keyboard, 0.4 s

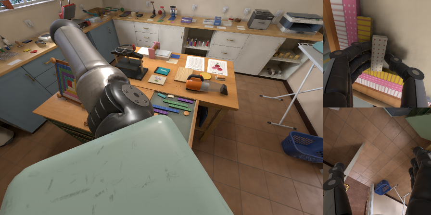R 462 284 -247, 0 100 0, -44 0 90, 126, tips 0 -75 145, 23 74 147, 0 74 147, -23 74 147. L -368 694 479, -8 95 -30, 22 31 93, 24, tips 0 23 145, 23 -19 147, 0 -19 147, -23 -20 147. Base. Head 64 52. Camera 727, 0 79 62, 100 0 0

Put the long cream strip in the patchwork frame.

L> a1 r3 s4 e1 l1 z9 thumb 0 6 0 index 0 -5 0 middle 0 -5 0 ring 0 -5 0
